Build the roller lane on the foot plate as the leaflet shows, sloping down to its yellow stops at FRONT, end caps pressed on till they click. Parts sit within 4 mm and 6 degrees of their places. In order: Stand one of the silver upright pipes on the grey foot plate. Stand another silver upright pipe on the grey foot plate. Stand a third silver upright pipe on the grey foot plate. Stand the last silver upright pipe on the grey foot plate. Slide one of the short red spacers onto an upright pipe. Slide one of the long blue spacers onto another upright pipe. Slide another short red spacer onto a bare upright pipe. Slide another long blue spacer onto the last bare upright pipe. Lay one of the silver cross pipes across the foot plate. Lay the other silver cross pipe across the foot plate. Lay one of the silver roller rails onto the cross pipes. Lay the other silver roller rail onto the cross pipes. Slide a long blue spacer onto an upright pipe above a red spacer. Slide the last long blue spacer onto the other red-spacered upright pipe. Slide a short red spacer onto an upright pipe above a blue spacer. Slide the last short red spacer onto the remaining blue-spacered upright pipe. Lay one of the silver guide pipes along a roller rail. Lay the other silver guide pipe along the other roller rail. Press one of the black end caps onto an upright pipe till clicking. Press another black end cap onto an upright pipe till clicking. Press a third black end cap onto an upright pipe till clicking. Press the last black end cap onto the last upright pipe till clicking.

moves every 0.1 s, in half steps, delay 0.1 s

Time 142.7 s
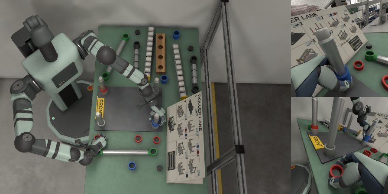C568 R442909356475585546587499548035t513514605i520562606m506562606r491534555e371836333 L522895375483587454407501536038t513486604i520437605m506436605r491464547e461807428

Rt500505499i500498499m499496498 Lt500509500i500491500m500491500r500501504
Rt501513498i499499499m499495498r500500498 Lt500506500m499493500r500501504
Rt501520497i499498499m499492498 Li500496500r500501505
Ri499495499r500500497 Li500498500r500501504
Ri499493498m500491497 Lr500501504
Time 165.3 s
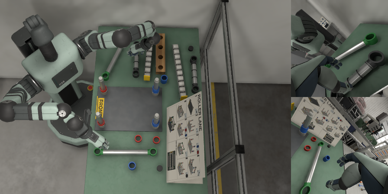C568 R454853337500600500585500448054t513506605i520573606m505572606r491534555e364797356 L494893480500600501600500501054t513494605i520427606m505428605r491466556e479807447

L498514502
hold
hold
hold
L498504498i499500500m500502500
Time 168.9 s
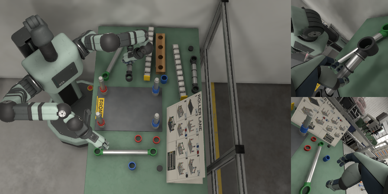C568 R454853337500600500585500448054t513506605i520573606m505572606r491534555e364797356 L482884459501600500600499498022t513479604i520444605m506444605r491466549e460796442

L448434422e438446554
L450436419e453456562
L450438419r500499499e474464574
L450438417e495474577
L452438417e515486577
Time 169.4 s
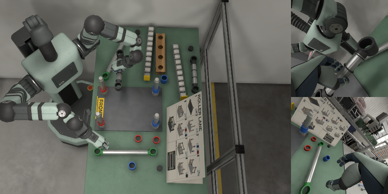C568 R454853337500600500585500448054t513506605i520573606m505572606r491534555e364797356 L470869439501600501600499498022t513479604i520444605m506444605r491465547e448786455

L450442417498500502500e531498559
L448444418e538506532
L448448416e544512517
L446454416e547516503
L448462418e540520481
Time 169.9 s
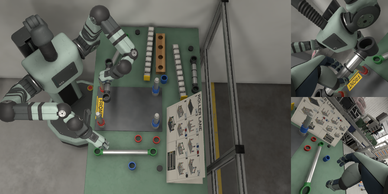C568 R454853337500600500585500448054t513506605i520573606m505572606r491534555e364797356 L455853414501600501600499498022t513479604i520444605m506444605r491464547e456785467

L455482427e524518463
L465506444
L476520465498500500500
L488522481
L495516495
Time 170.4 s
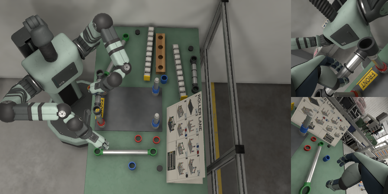C568 R454853337500600500585500448054t513506605i520573606m505572606r491534555e364797356 L447854401501600500600499498022t513479604i520444605m506444605r491464547e456788458

hold
hold
hold
hold
L498500502
hold
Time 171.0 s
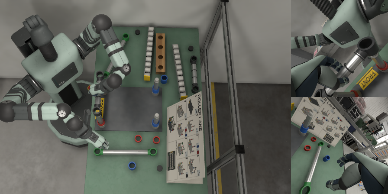C568 R454853337500600500585500448054t513506605i520573606m505572606r491534555e364797356 L447856400501600500600499498022t513479604i520444605m506444605r491464547e456788457

L496504504502500500500
L496508504
L496512502502500502500
L496514502502498502500
L498516502
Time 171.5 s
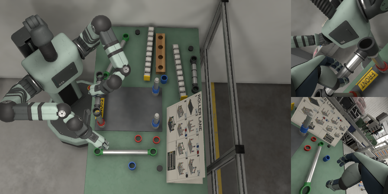C568 R454853337500600500585500448054t513506605i520573606m505572606r491534555e364797356 L447858401500600502600500498022t513479604i520444605m506444605r491464547e455788456

L498516502
L498518502
L498518502
L500520502
L500524502
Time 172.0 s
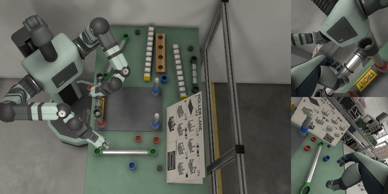C568 R454853337500600500585500448054t513506605i520573606m505572606r491534555e364797356 L447864401500600502600500499022t513479604i520444605m506444605r491464547e453788453

L498532502
L498540502
L498548502
L500556504
L498560504
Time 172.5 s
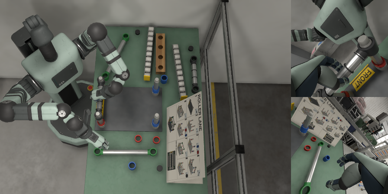C568 R454853337500600500585500448054t513506605i520573606m505572606r491534555e364797356 L447876401500600502600500499022t513479604i520444605m506444605r491464547e451790445

L496560502
L498556502
L498548502
L500536504
L498526504
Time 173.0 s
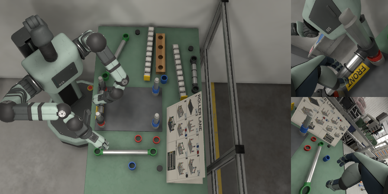C568 R454853337500600500585500448054t513506605i520573606m505572606r491534555e364797356 L447890401500600502600500499022t513479604i520444605m506444605r491464547e450795437

L498516502
L498510502
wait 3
Lt502488497i499506498m499506498
L500500502t500501500i500501500m500501500
L500498502i500499500m500499500
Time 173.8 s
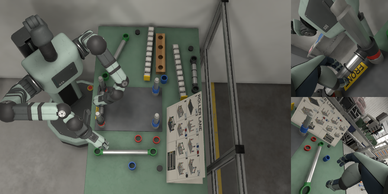C568 R454853337500600500585500448054t513506605i520573606m505572606r491534555e364797356 L447893401500600502600500499022t513479604i520444605m506444605r491464547e451796435

L500496502i500499500
L498486502t500500499i500499500m500499500
L498472502i500499500m500499500
L502442504500492500500t500504500i500495500m500495500
L507418505500480500500t500507500i500492500m500492500r500501504
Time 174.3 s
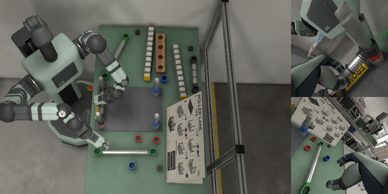C568 R454853337500600500585500448054t513506605i520573606m505572606r491534555e364797356 L447889401500600502600500499026t513481604i520442606m506442605r491464547e450793440

L515412510500470500500t500509501i500490500m500490500r500502505
L522416514500464500500t500508500i500492500m499492500r500502507
L528426515500462500500t500505500
L536436516500462500500t500502500r500500503
L545446519500462500500i500499500m500499500
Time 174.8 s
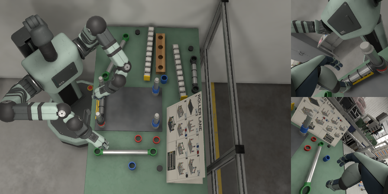C568 R454853337500600500585500448054t513506605i520573606m505572606r491534555e364797356 L453867404500600502596500529047t513491604i520431606m505431605r491466554e451785460

L551454520500460500500r500500501
L555460522500460500500
L559466523500462500500e497496523
L564474527500462500500e490498497
L566480526500462500500e493500493
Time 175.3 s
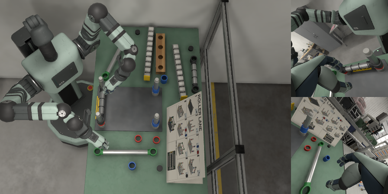C568 R454853337500600500585500448054t513506605i520573606m505572606r491534555e364797356 L468855409499600501578500562048t513491605i520431606m505430605r491466555e450783469

L568486526500462498500e504500502
L568492526500462498500e509502507
L568498526500462500500e513504509
L568502528500462500500e516504500
L568504528500462500500e512504486
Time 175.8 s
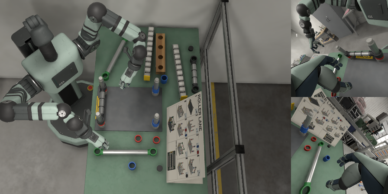C568 R454853337500600500585500448054t513506605i520573606m505572606r491534555e364797356 L487853416498600501551500586048t513491605i520431606m505430605r491466555e452784471

L568504526502462498500e512506478
L566502526502462498500e515508488
L566502528500460500500e519508492
L566504530500460500500e521508487
L566506528500462498500e521508491
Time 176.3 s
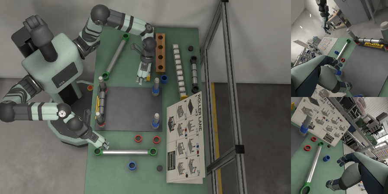C568 R454853337500600500585500448054t513506605i520573606m505572606r491534555e364797356 L504854423498600501520500598048t513491605i520431606m505430605r491466555e455785468

L568506528500462498500
L568506528500462500500
L568506528500462498500
L566508528500460498500
L568506528500460498500
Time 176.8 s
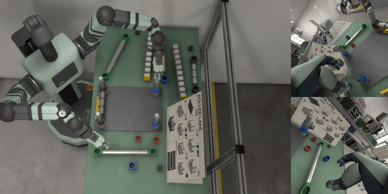C568 R454853337500600500585500448054t513506605i520573606m505572606r491534555e364797356 L523856431498600500484500599048t513491605i520431606m505430605r491466555e461787469

L568504528500462500500
L568504528502462500500
L566506528502462498500
L566508526500462498500
L566510526500460498500
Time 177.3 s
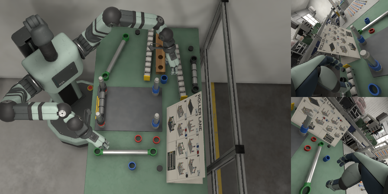C568 R454853337500600500585500448054t513506605i520573606m505572606r491534555e364797356 L543859439498600500447499584048t513491605i520431606m505430605r491466555e469792469

L564512527500460498500
L563516525500462500500
L561522525500462500500
L559528523502462498500
L559532521502462498500
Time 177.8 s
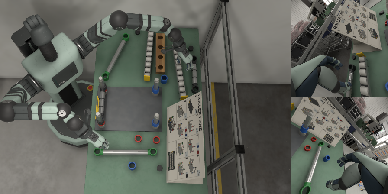C568 R454853337500600500585500448054t513506605i520573606m505572606r491534555e364797356 L562864446498600499420499559048t513491605i520431606m505430605r491466555e477798468

L557536519500460498500
L551544520500460498500
L545548521500462498500
L538554518500462500500
L534564514502462500500
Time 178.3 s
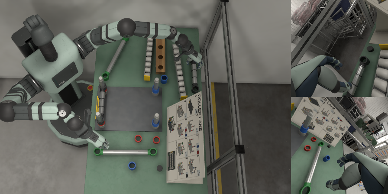C568 R454853337500600500585500448054t513506605i520573606m505572606r491534555e364797356 L576876452499600499404499527048t513491605i520431606m505430605r491466555e486808463

L525574511502466498500
L517578508500472498500
L509562505500482498500
L502540504
L498518500500498500500
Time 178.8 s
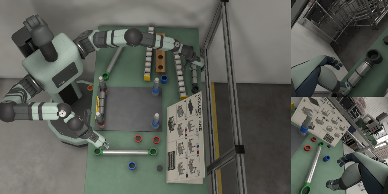C568 R454853337500600500585500448054t513506605i520573606m505572606r491534555e363797356 L583894454500600499400500502048t513491605i520431606m505430605r491466555e492818459

hold
hold
hold
L496502500
L496510500
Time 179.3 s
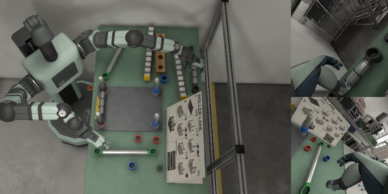C568 R454853337500600500585500448054t513506605i520573606m505572606r491534555e363797356 L582896454499600499400499501048t513491605i520431606m505430605r491466555e492819458

L494522501
L492532501
L492538501
L494538501502500498500
L496528498
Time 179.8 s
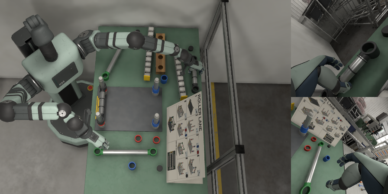C568 R454853337500600500585500448054t513506605i520573606m505572606r491534555e364797356 L582906454500600500400500501048t513491605i520431606m505430605r491466555e494823457

L498514498
L496504500
hold
hold
hold
Lt500498500i500501500m500502500
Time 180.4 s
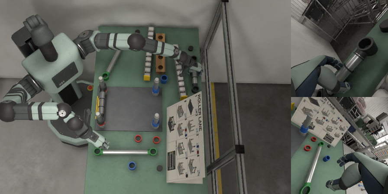C568 R454853337500600500585500448054t513506605i520573606m505572606r491534555e363797356 L581908454500600500400500501048t513491605i520431606m505431605r491466555e494824457

Lt500495500i500505500m500505500
Lt500491500i500508500m500509500
Lt500489500i500511500m500511500
Lt500489500i500511500m500511500
Lt500489500i500512500m500511500
Li500507500m500500499
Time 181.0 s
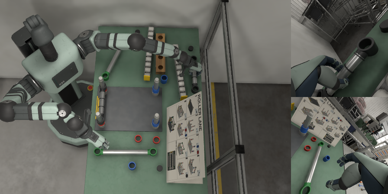C568 R454853337500600500585500448054t513506605i520573606m505572606r491534555e364797356 L582908454500600500400500501024t513480605i520443606m505443606r491466555e494824457

Lt501493498i499504498m500504498
Lt501484495i498507497m500507496r500500498
Lt502477492i498511496m499511496
Lt502478492r500500497
L498490500t502477492i498513496m499512496
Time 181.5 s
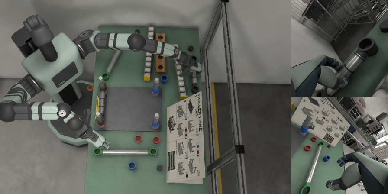C568 R454853337500600500585500448054t513506605i520573606m505572606r491534555e364797356 L581908454500600500400500501022t513478605i520444606m505444605r491466553e494824457

L498478498r500500498
L498458498r500500498
L496440498
L496418496i499513496r500500498
L493404495
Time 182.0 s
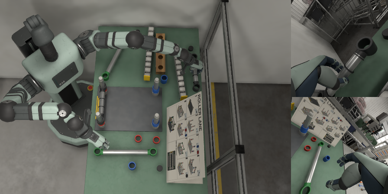C568 R454853337500600500585500448054t513506605i520573606m505572606r491534555e363797356 L581896453500600500400500501022t513478604i519444605m505444605r492466550e491817458

L487396491r500499498
L478394488
L469396479
L462400470r500499498
L453410461500502500500
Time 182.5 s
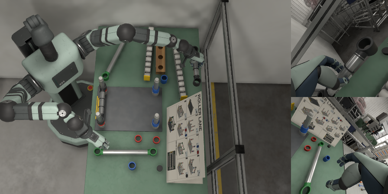C568 R454853337500600500585500448054t513506605i520573606m505572606r491534555e363797356 L576868449500600500400500501022t513478605i520444605m505444605r491465548e480803457

L444420452
L435434443
L426446436
L424462433
L423474431
